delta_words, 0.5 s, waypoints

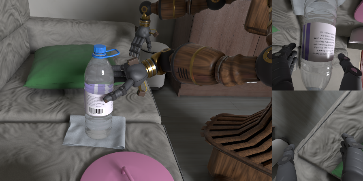R 69 414 1280, 0 100 0, -62 0 -79, 126, tips 0 -75 145, 23 74 147, 0 74 147, -23 74 147. L -75 338 650, -87 34 -35, 37 0 -93, 118, tips 0 68 145, 23 -68 147, 0 -67 147, -23 -67 147. Camera 514, 4 46 89, 100 -9 0

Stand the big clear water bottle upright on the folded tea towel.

R right 0 L right 58 up 22 away 24 tipaway 0 open 1t500501500i500500500m500500500r500500500
